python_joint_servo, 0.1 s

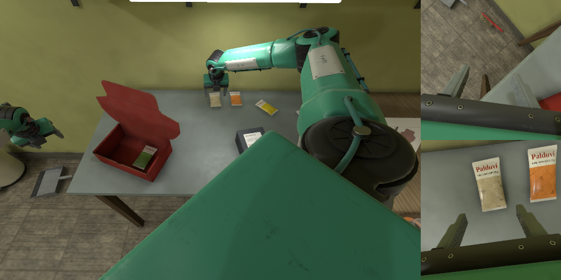R joints 76 62 -103 72 -101 57 -124, 638 -587 89, 17 -15 -97, -64 -77 1, 81. L joints 77 9 -96 42 -105 56 -147, 848 102 131, 37 -4 -93, -11 -99 0, 70. Torso joints 750. Base. Head -43 54. Camera 110 -53 731, 43 -40 -81, -69 -73 0
right.servo_j([1.326, 1.084, -1.792, 1.259, -1.767, 0.987, -2.160])
right.gripper.move(0.081)
left.servo_j([1.350, 0.165, -1.674, 0.741, -1.827, 0.979, -2.569])
left.gripper.move(0.070)
torso.move(0.750)
base.move(0.000, 0.000, 0.000)
head.move(-0.756, 0.941)

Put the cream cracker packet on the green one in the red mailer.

right.servo_j([1.301, 1.034, -1.774, 1.121, -1.708, 0.969, -2.268])
left.servo_j([1.351, 0.167, -1.674, 0.744, -1.827, 0.979, -2.568])
